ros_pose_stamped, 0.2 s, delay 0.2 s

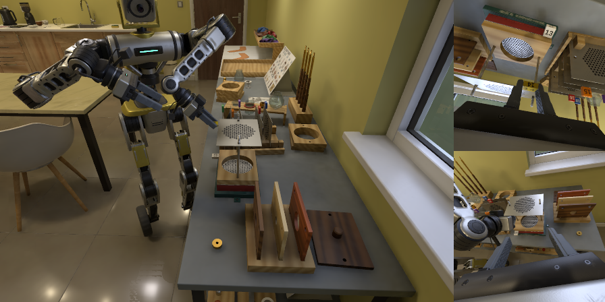R 514 -83 366, 21 77 -60, 97 -26 0, 75. L 468 122 223, 36 62 -70, -87 49 0, 26. Base. Camera 1241 -235 653, -74 40 -55, 47 88 0
right_pose: {position: {x: 0.5139, y: -0.0833, z: 0.3661}, orientation: {x: -0.709, y: -0.545, z: -0.354, w: 0.273}}
right_gripper: {position: 0.0753}
left_pose: {position: {x: 0.4684, y: 0.1225, z: 0.2226}, orientation: {x: -0.465, y: 0.796, z: 0.194, w: 0.337}}
left_gripper: {position: 0.0263}
base: {forward: 0.0000, left: 0.0000, turn_left: 0.000}

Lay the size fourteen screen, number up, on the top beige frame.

right_pose: {position: {x: 0.5140, y: -0.0834, z: 0.3661}, orientation: {x: -0.709, y: -0.544, z: -0.355, w: 0.273}}
left_pose: {position: {x: 0.4690, y: 0.1223, z: 0.1382}, orientation: {x: -0.465, y: 0.795, z: 0.193, w: 0.339}}
left_gripper: {position: 0.0004}
base: {forward: 0.0000, left: 0.0000, turn_left: 0.001}
